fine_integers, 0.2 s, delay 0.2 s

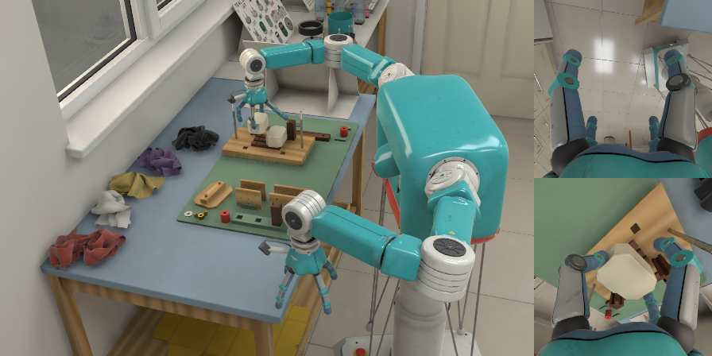R 467 -494 144, 0 0 -100, -31 -95 0, 75, tips 0 -35 124, 58 0 123, 0 53 124, -101 0 103. L 384 397 219, 0 0 -100, 51 -86 0, 126, tips 0 73 123, 73 0 123, 0 -73 123, -73 0 123. Base. Camera 460 1419 1224, -1 -82 -57, -100 5 -6
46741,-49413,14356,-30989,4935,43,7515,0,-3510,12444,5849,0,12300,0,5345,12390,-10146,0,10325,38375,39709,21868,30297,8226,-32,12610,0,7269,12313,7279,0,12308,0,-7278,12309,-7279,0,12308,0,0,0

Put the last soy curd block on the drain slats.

46420,-51847,14032,-30806,5958,67,6022,0,-2562,12250,5834,0,12287,0,3800,12388,-10170,0,10318,38368,39701,21868,30297,8219,-33,12610,0,7273,12311,7281,0,12308,0,-7281,12307,-7280,0,12308,-3,-1,-6
